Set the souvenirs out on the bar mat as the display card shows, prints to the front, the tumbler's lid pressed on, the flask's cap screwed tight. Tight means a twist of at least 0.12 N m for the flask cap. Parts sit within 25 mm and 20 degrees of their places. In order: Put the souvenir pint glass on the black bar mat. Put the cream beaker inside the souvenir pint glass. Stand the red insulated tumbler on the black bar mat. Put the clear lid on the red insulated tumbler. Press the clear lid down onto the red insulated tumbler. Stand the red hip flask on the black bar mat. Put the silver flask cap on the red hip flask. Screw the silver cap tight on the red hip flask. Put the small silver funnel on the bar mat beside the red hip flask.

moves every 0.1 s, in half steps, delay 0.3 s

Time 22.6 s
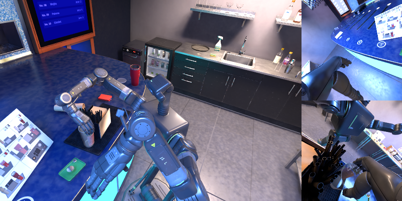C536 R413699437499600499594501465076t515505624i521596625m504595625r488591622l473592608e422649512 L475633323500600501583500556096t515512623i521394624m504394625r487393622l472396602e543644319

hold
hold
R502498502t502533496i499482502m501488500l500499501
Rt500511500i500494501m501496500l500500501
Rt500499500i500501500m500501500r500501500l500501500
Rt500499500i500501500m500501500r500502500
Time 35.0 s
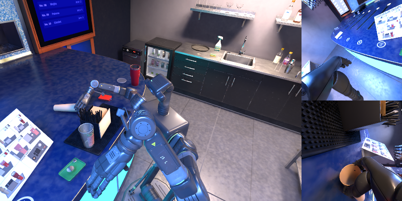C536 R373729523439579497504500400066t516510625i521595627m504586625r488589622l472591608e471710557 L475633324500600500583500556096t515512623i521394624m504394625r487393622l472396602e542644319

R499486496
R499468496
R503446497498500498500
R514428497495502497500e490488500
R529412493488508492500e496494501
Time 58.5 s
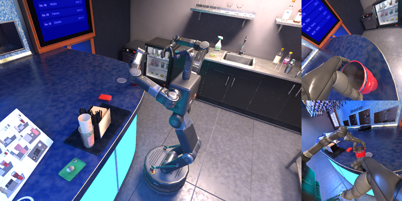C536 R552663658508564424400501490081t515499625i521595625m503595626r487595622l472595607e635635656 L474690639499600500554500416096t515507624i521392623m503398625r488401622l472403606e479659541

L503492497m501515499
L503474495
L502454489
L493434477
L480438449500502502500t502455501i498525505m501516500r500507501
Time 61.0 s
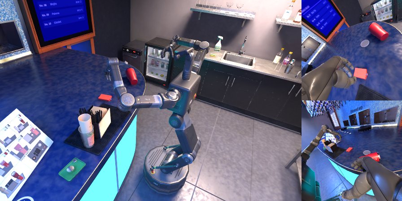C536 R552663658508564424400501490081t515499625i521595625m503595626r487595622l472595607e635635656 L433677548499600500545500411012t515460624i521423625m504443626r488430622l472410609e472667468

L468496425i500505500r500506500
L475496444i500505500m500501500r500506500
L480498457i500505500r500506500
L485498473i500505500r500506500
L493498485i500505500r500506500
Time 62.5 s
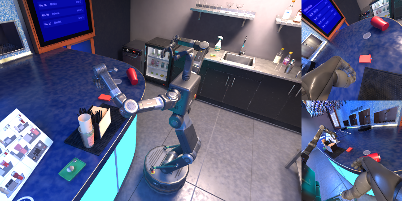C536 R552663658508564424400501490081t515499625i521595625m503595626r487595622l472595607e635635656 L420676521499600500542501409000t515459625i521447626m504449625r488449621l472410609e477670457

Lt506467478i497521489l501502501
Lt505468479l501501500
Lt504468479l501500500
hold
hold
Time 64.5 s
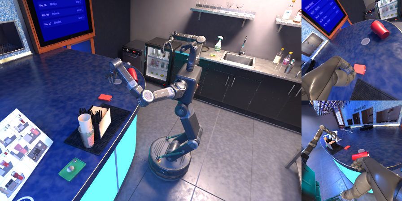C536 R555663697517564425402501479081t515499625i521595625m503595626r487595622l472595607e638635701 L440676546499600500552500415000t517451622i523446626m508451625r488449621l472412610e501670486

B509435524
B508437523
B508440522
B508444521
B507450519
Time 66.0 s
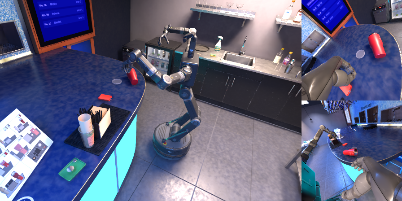C536 R550663758530564429408501462081t515499625i521595625m503595626r487595622l472595607e630635779 L464676589499600499567500426000t517451622i523446626m508451625r488449621l472412610e537670543

hold
L501488541495488503500
L501480576491476506500t502483492i498509496m497499499r498488503l500495498
L499472605486466509500t498524505i501476502m497474504r497460503l498484493
L498470609484462510500t498565498i499444495m500444499r496440496l496475486
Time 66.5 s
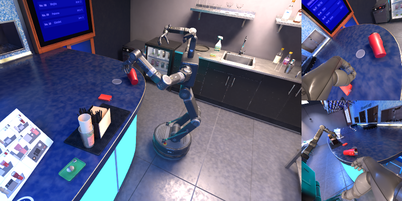C536 R550663757530564430408501462081t515499625i521595625m503595626r487595622l472595607e631635779 L464676588500600500567500426000t517451622i523446626m508451625r488449621l472412610e536670543

L497472613484460512500t498572495i502444492m500440494r498449491l500480488
L497480613486460511500t498552490i498464491m499460491r501473492e455454572
L498494615486460511500t498523491i498484493r504487494l503496496
L500506615484460510500t501508496m498491496l501496497
L500518617484460510500m499495498
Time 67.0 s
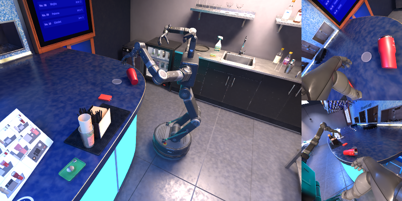C536 R550663758530564429408501462081t515499625i521595625m503595626r487595622l472595607e631635779 L463670612494599487585499448096t515511622i523392622m506394624r484389618l471391599e529664552

L498528615484460510500l499496497
L497538613486460511500l499496497
L497548612486462511500e469484632
L498556609486462511500e478490636
L500564607484464510500e490488644
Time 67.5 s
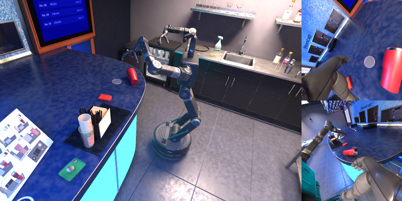C536 R550663758530564429408502462081t515499625i521595625m503595626r487595622l472595607e631635779 L462674639493596472598501479096t515524616i521382617m504382618r488381614l472387596e518656576

L499572605486464509500e498504650
L498576599486466509500e506522652
L497576593488468511500
L496570583490472509500
L499560568492476508500
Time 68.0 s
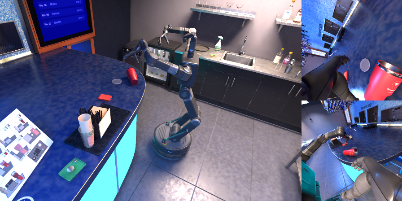C536 R550663758530564429408502462081t515499625i521595625m503595626r487595622l472595607e631635779 L462688665496591459599508509096t515524616i521382617m504382618r488381614l472385594e513653609

L500550555493480506500
L501538539495486505500
L500526529497490503500
L501514514497494503500
L501506506
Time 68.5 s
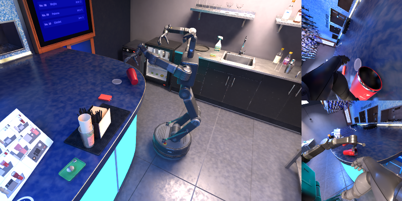C536 R550663758530564429408501462081t515499625i521595625m503595626r487595622l472595607e631635779 L461704683501587451594516529096t515524616i521382617m504382618r488381614l472385594e519664640

hold
L501500496
hold
hold
hold
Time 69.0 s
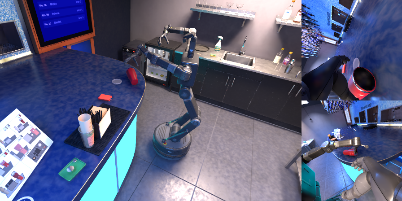C536 R550663758530564429408501462081t515499625i521595625m503595626r487595622l472595607e631635779 L461707686501586449593517532096t515524616i521382617m504382618r488381614l472385594e523669650

hold
hold
L505496493
hold
hold
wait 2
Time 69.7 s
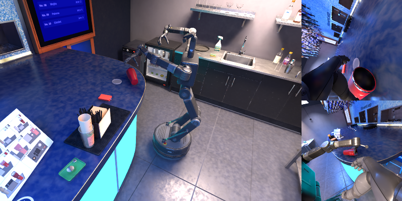C536 R550663758530564429408501462081t515499625i521595625m503595626r487595622l472595607e631635779 L461707686501586449593517532096t515524616i521382617m504382618r488381614l472385594e523669649

hold
L502524481502498502500
L500548465
L502562454
L503554460500498500500
L505544468
L505534476
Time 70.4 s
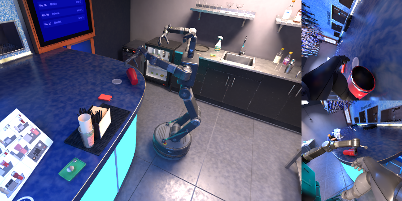C536 R550663758530564429408501462081t515499625i521595625m503595626r487595622l472595607e631635779 L461709685501586450593518533096t515524616i521382617m504382618r488381614l472385594e520670645

L504528483
L503520485
L502512489
hold
L501500496
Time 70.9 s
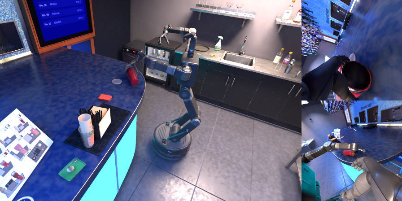C536 R550663758530564429408501462081t515499625i521595625m503595626r487595622l472595607e631635779 L461722677502586450592518534096t515524616i521382617m504382618r488381614l472385594e515675637

hold
hold
Lt500499501i500503502m500503502r500503502l500503502
Lt500495503i500506503m500505503r500505503l500505504
Li500506503m500505503r500505503l500505504
Li500505503m500505503r500505503l500506504
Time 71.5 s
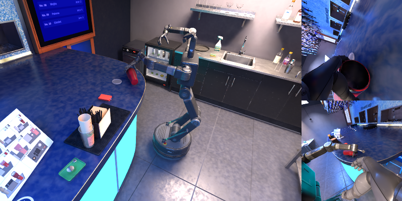C536 R550663758530564429408501462081t515499625i521595625m503595626r487595622l472595607e631635779 L461723676502587450592518534096t515524616i521382617m504382618r488381614l472385594e515676636

Lt500498501m500505503r500504503l500508505
Li500497499m500505503r500504503
Lt500498501m500505503r500505503l500504503
Lt500496503i500497498m500505502r500506502l500505502
Lm500505501r499506501l500504502
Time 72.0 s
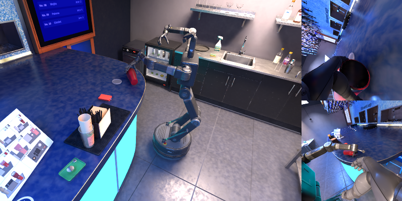C536 R550663758530564429408501462081t515499625i521595625m503595626r487595622l472595607e631635779 L461723676502586450592518534096t515519619i521389621m504389623r488388619l473397603e515676636

Lt500495503m500505500r499505500l499496498
Lt500493503m500505500r500505500l500497499
Lt500490503i500504502m500502501r500499500l500495497
Lt500475505i500512504m500507501
Lt501459503i499519505m500513501r500500501
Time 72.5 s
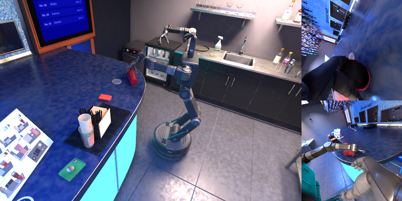C536 R550663758530564429408501462081t515499625i521595625m503595626r487595622l472595607e631635779 L461723676502586450592518534096t515515622i521386619m504396625r487396622l472402606e515676636

Lt500458502i499520505m501518501r501509502
Lt500460501i500520505m501521500r501511502l499497499
Lt499463500r501510502l499498499
hold
Lt498463500
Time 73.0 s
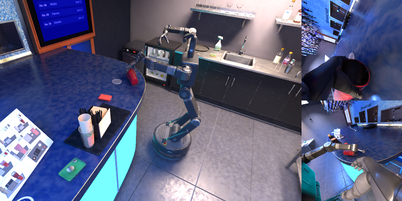C536 R550663758530564429408501462081t515499625i521595625m503595626r487595622l472595607e631635779 L461723676502587450592518534094t516501626i520391621m503394625r487395622l473400605e515676636

hold
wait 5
L505488493507500503500t497463500m501521500
L507476486513500505500
L510460479522498507500
L510450473527498510500
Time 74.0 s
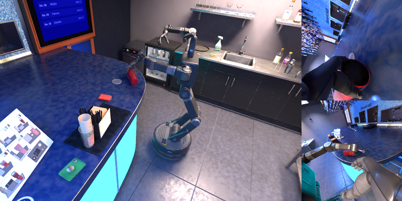C536 R550663758530564429408501462081t515499625i521595625m503595626r487595622l472595607e631635779 L461723676501586450592518534094t516503626i521392621m504395625r487397622l472399604e515676636

L511440469532498513500e484460424
L514438464536500514500e490446410
L515440460538500514500e494450403
L516444453538500514500t498464500r501508501e499458400
L517446451540500513500e505466396
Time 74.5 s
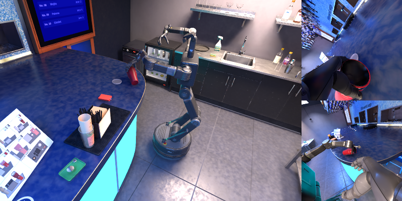C536 R550663758530564429408501462081t515499625i521595625m503595626r487595622l472595607e631635779 L463716672495594465591518537094t515504625i521393622m504396626r488397622l472399604e511671622

L521450448540500513500e511472395
L522452446540500513500
L523456441538500514500
L523460439538500514500t498464501m500520500r500508501
L525464439538500514500
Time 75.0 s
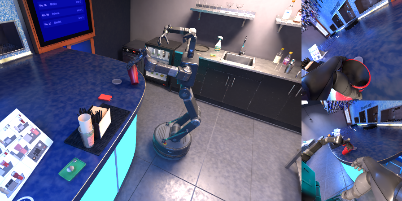C536 R550663758530564429408501462081t515499625i521595625m503595626r487595622l472595607e631635779 L466702662482598501589516543094t515504625i521394622m505396626r488398622l472398604e511661597

L524466437538500514500
L524468435538500514500
L524468433538500514500
L526468433540500513500
L525468431540500513500
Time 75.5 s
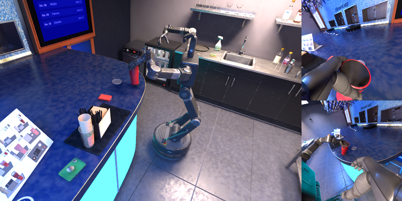C536 R550663758530564429408501462081t515499625i521595625m503595626r487595622l472595607e631635779 L471694650471590532587512548094t514505625i520395622m504397626r487399622l472398604e517664571

L526468433538500514500t501463501i501515504m500519500r501508501
L524470435536500514500
L521472442534500513500
L518478453529500510500
L516480463522500507500
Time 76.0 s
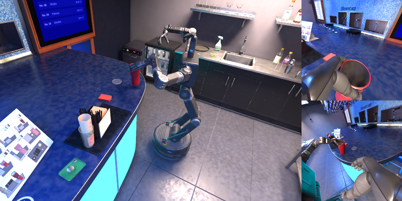C536 R550663758530564429408501462081t515499625i521595625m503595626r487595622l472595607e631635779 L476686635461571558586506551094t513505625i521395622m504397626r487400622l472398604e532672547

L511486477513500505500
L506490488t502464501m500519500
hold
hold
hold
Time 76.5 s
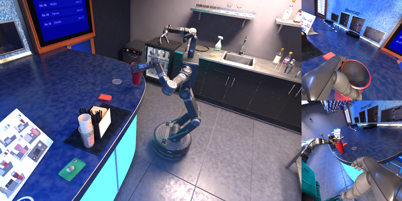C536 R550663757530564429408501462081t515499625i521595625m503595626r487595622l472595607e631635779 L480681626456556570586502551094t513505625i521395623m504397626r487400622l472398604e547676534

hold
hold
Lt503464501i500515503
hold
L498498500
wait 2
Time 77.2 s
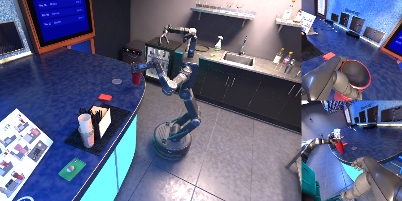C536 R550663757530564429408501462081t515499625i521595625m503595626r487595622l472595607e631635779 L480681626456556570586502551094t514505625i521395623m504397626r487400622l472398604e548676534

hold
hold
L494486493500504502500
L484474485500510502500
L472462476500516500500t500464501i500513503m500519500r501506501
L464456469500522500500
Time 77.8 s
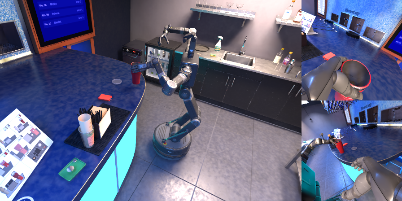C536 R550663757530564429408501462081t515499625i521595625m503595626r487595622l472595607e631635779 L479681627456556570586502551094t515505625i521395622m504397626r487400622l472398604e547676534

L452450462500528500500
L443450456500534500500
L438458453500536502500
L437472451500538502500
L437490449498538502500
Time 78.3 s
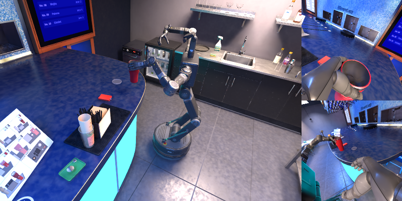C536 R550663757530564429408501462081t515499625i521595625m503595626r487595622l472595607e631635779 L473674622467556576592502539094t515505625i520395622m503397626r487400622l472398604e551676532

L436502447498538502500
L439510450500534502500
L449516456500528502500
L469512474500518502500t499464501i501513503m500520500r501507501
L490504490
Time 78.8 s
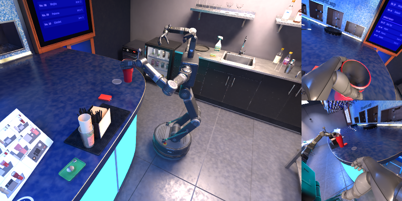C536 R550663757530564429408501462081t515499625i521595625m503595626r487595622l472595607e631635779 L459669610491557582600503509094t515505625i520395622m503397626r487400622l472398604e547676534

hold
hold
hold
hold
hold
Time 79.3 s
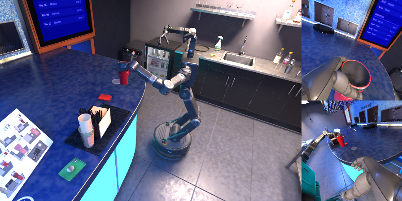C536 R550663757530564430408502462081t515499625i521595625m503595626r487595622l472595607e631635779 L452672604503556583600503495094t514505625i520395622m503397626r487400622l472398604e542678538

L502496502
hold
hold
hold
B500501500
Li501512503r502508502 B501505501
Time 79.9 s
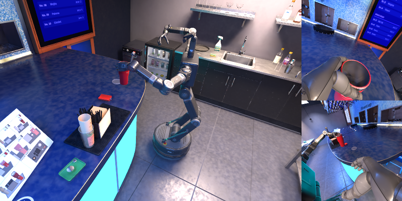C536 R550663757530564430408502462081t515499625i521595625m503595626r487595622l472595607e631635779 L452672605502556583600503495094t514505625i520395622m503397626r487400622l472398604e542678538

B504514502
Lr502509502 B507525504
B510535506
B512544508
B515552509
B516557509
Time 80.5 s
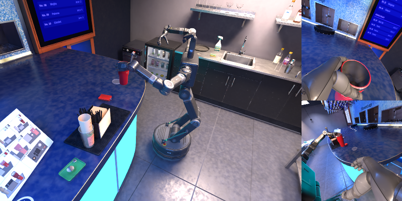C536 R548663754530564429408501461081t515499625i521595625m503595626r487595622l472595607e627635775 L451671601502557582600504496094t514505625i520395622m503397626r487400623l472398604e540678532

B517561510
B517563511
B517564511
B517562510
B516558510
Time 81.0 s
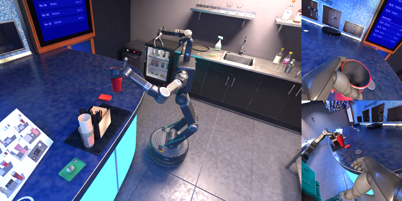C536 R531663726533564431409502458081t515499625i521595625m503595626r487595622l472595607e611635751 L438672570499556583600503499094t514505625i521395622m503397626r487400623l472398604e531678506

B515554509
B512546508
B511538506
B508528505
B505518503
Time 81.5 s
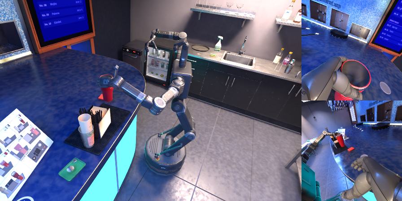C536 R513662694536564432411502455081t515499625i521595625m503595626r487595622l472595607e592635723 L426672534496556583600503503094t514505625i521395622m503397626r487400623l472398604e522678475

B502508501
hold
hold
hold
hold
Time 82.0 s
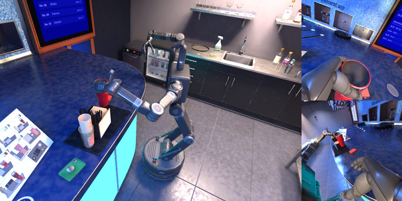C536 R506663681537564433411502454081t515499625i521595625m503595626r487595622l472595607e585635711 L422672520495556583600503504094t514505625i521395622m503397626r487400623l472398604e518678462

hold
L499528496500496500500
L498556498500492500500
L498572500500492498500
L500562500500494500500t501464502i500511503m501521501r501510502
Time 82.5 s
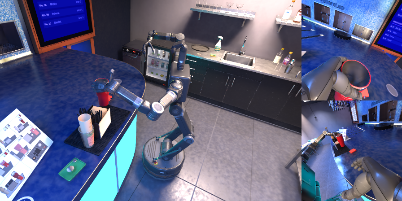C536 R507663682536564432411502454081t515499625i521595625m503595626r487595622l472595607e585635711 L422671521495556583600503504094t514505625i521395622m503397626r487400623l472398604e518678462

L500550500
L502540498
L500528498t501464502r501508501
L500522500
L500514502
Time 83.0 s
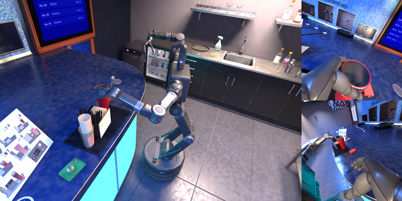C536 R507663682536564432411502454081t515499625i521595625m503595626r487595622l472595607e585635711 L421686521491556582600503509095t515505625i520394622m504397627r487400623l472398604e522682460

L502512502
hold
L502502500
hold
hold
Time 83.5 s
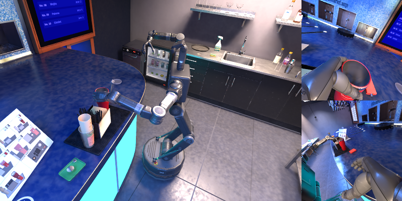C536 R507663682536564432411502454081t515499625i521595625m503595626r487595622l472595607e585635711 L421691521491556582600503509094t515505625i520394622m504397627r487400623l472398604e522683460

hold
L500502502t499482503i500506502m500511501r500504501
L501502504t499500500i500500501m499500500r499500500
Lt500501500i500499500m500499500r500499500l500499499
Li500500499m500499499r500498500l500498499
Lt500499500i500500498m500498498r500498500l500497498
Lt499500500i500498498m500498498r500497499l500497498
Lt499511494i500489494m500491495r500490495l501495497
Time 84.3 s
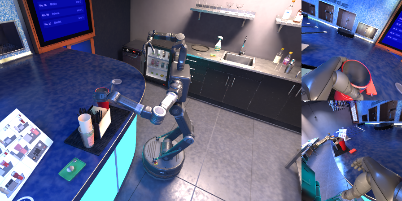C536 R507663682536564432411501454081t515499625i521595625m503595626r487595622l472595607e585635711 L421692521491556582600503509096t516509624i521391622m504395627r487399623l472398603e523683460

Lt499515492i500488494r501490495
L500498500t499514491i500492496r501491496l500494496
Lt499510493r501496498l500496497
Lt499509494i500502501r500498499l499496497
Lt500504498i500503503r500499499
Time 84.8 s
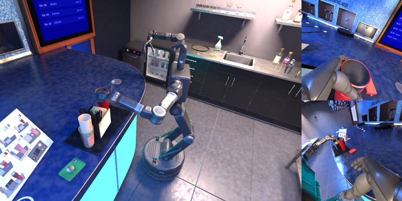C536 R507663682536564432411501454081t515499625i521595625m503595626r487595622l472595607e585635711 L421692521491556582600503509096t515521618i521381615m504387622r487388619l473393600e523683460

Lt502497503i500504503
Lt498492505i500504503l499496497
Lt500493504
Lt502496502
Lt502498501
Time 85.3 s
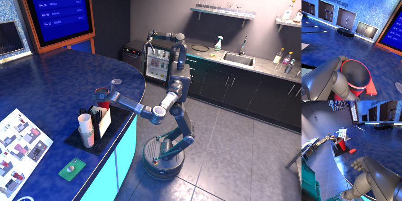C536 R507663682536564432411501454081t515499625i521595625m503595626r487595622l472595607e585635711 L421692521491556582600503509096t515529614i521383617m504386621r488385617l472391599e523683460

Ll500499499
Lt499499500
L502498500
L502492491
L503484477
L503472458
L506462445
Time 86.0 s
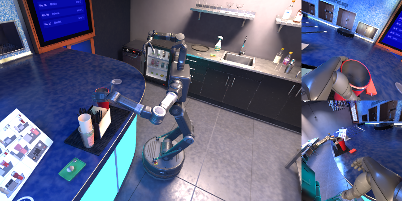C536 R507663682536564432411501454081t515499625i521595625m503595626r487595622l472595607e585635711 L421692521491556582600503509096t515520618i521386619m504386621r488385617l472390598e523683460

L505446460497504503500
L500432502489512507500
R500500502 L492426553482518510500e451472528
L487436593478522513500
L485450612478522513500
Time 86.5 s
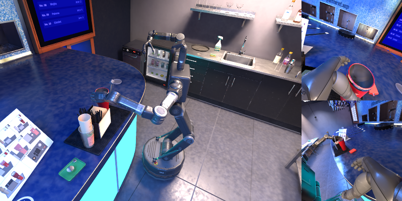C536 R507663682536564432411501454081t515499625i521595625m503595626r487595622l472595607e585635711 L422685512491557582600503508096t515520618i521386619m504386621r488385617l472390598e524682459

L487464620480522511500
L490470619480520511500
L497480620478520509500
L501488621478520509500e447470555
L504496624477522507500
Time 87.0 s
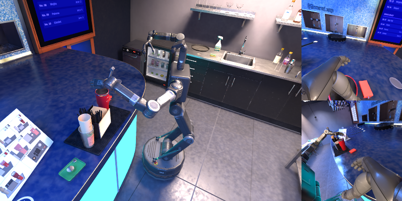C536 R507663682536564432411502454081t515499625i521595625m503595626r487595622l472595607e585635711 L420672531499569573599512490096t515520618i521386619m504386621r488385617l472390598e510676468

L506502624477522507500
L512506622477520507500
L513514618477520507500
L515520620477520505500e456474578
L517528617477520505500e459478581
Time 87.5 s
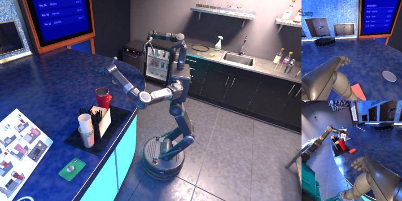C536 R507663682536564432411502454081t515499625i521595625m503595626r487595622l472595607e585635711 L419671560505581558594515470096t515520618i521386619m504386621r488385617l472390598e496670482

L517534617477520507500e465478582
L516544613479520507500
L513546610479520507500
L512552604479520509500
L509558603481522508500
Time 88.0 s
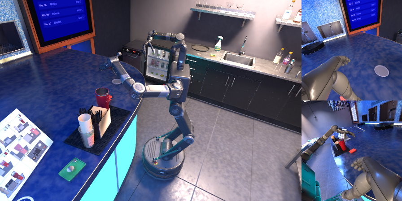C536 R506663682536564432411502454081t515499625i521595625m503595626r487595622l472595607e585635711 L423677588509591540587512452096t515520618i521386619m504386621r488385617l472390598e486665501

L508564597482522510500
L509570594484522510500
L508574590484522510500e492516592
L508578590484522510500
L506572587484522510500
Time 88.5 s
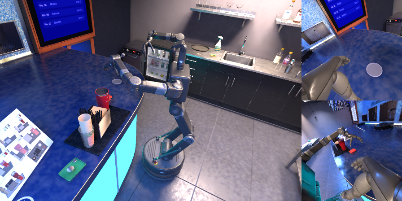C536 R507663682536564432411501454081t515499625i521595625m503595626r487595622l472595607e585635711 L425691613509597522576508436096t515520618i521386619m504386621r488385617l472390598e480666523

L506568581486520509500
L506560570488518509500
L507550558490514509500
L506538542491512506500
R503496495 L505528532495508505500
